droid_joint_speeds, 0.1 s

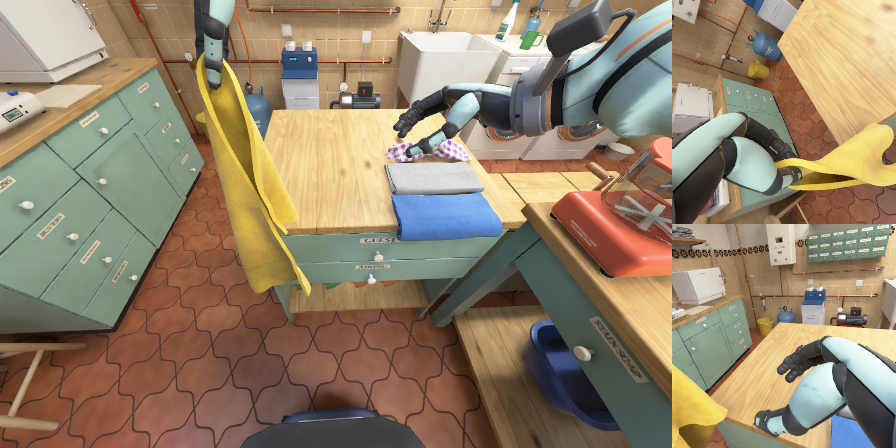R joints 97 91 -55 126 107 -50 100, 500 -120 1087, 0 77 -64, 100 0 0, 45, tips 13 11 104, 18 68 105, 3 69 105. L joints 148 50 -92 83 159 -141 124, 502 110 1159, -28 23 -93, -93 -32 20, 0, tips 13 -32 104, 18 -46 104, 3 -42 106. Torso joints 140. Base. Head -3 34. Camera 220 -6 1243, 64 -4 -77, -5 -100 1

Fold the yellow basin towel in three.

[0.00, 0.00, 0.00, 0.00, 0.00, 0.00, 0.00, 0.43, 0.000, 0.000, 0.000, 0.000, 0.000, 0.000, 0.000, 0.000, 0.000, 0.00, 0.00, 0.00, 0.00, 0.00, 0.00, 0.00, 1.00, 0.000, 0.000, 0.000, 0.000, 0.000, 0.000, 0.000, 0.000, 0.000, 0.000, 0.000, 0.000, 0.00, 0.00, 0.00]
